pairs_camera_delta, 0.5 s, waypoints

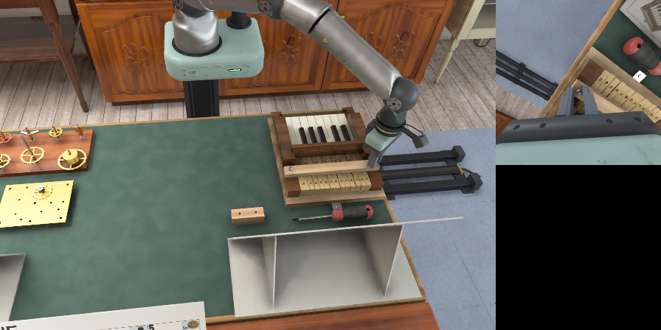R 335 -12 1093, -2 64 77, -69 54 -47, 16. Base. Camera 891, 2 -64 -76

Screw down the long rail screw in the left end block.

position x=-1 y=+0 z=+0 rotation rx=+1.6 ry=-43.4 rz=-51.5 | base forward=+0 left=+0 turn_left=+0.0
